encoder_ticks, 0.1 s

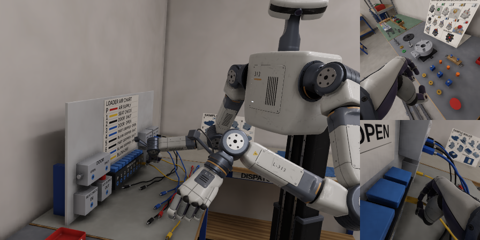R joints -4 27 24 71 -26 -77 121, 300 -701 49, 16 -37 -91, -67 -72 18, 0, tips 16 37 107, 19 51 109, 7 46 62, -10 43 56, -22 42 51. L joints 14 32 -28 120 6 -84 79, 521 200 229, 21 -30 -93, -82 -57 0, 18, tips 17 -24 106, 17 -70 107, 6 -44 74, -10 -40 66, -22 -39 60. Torso joints 937. Base. Camera 804 788 574, -41 -90 -16, -91 41 7
1999,2351,2320,2857,1754,1175,3420,0,16,37,107,19,51,109,7,46,62,-10,43,56,-22,42,51,2205,2413,1726,3414,2122,1090,2944,18,17,-24,106,17,-70,107,6,-44,74,-10,-40,66,-22,-39,60,937,0,0,2048

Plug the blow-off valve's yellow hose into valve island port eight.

1987,2346,2325,2877,1753,1173,3420,0,22,63,87,26,26,86,7,46,61,-10,44,55,-22,42,50,2205,2413,1726,3414,2122,1090,2944,19,17,-23,106,17,-70,107,6,-44,74,-10,-40,65,-22,-39,60,937,0,0,2048
